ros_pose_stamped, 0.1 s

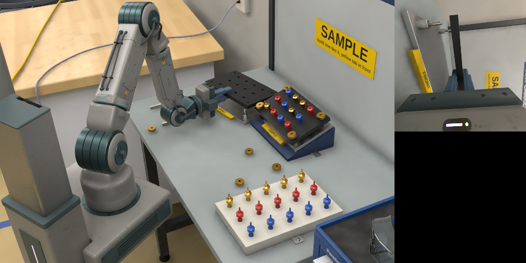R 632 -8 877, 96 -29 -4, 4 -2 100, 13. Base. Camera -667 -939 1782, 64 53 -55, 60 -80 -7
pose: {position: {x: 0.6320, y: -0.0081, z: 0.8767}, orientation: {x: 0.581, y: 0.428, z: 0.412, w: 0.555}}
gripper: {position: 0.0126}
base: {forward: 0.0000, left: 0.0000, turn_left: 0.000}

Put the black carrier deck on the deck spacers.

pose: {position: {x: 0.6325, y: -0.0058, z: 0.8764}, orientation: {x: 0.578, y: 0.426, z: 0.415, w: 0.559}}
gripper: {position: 0.0000}
